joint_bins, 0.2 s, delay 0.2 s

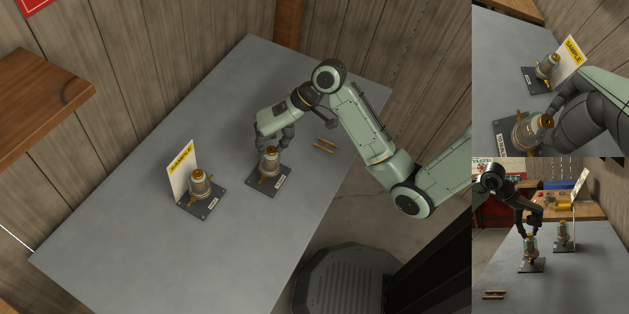R joints 30 1 123 30 -100 -43, 484 -106 147, 0 0 -100, 91 42 0, 13, tips 21 34 149, 21 77 151, 8 54 75, -13 51 68. Torso joints 766. Camera 414 503 974, 16 -55 -82, -96 -27 0

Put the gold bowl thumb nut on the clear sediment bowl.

128 128 128 128 128 128 0 128 128 128 128 128 128 128 128 128 128 128 128 128
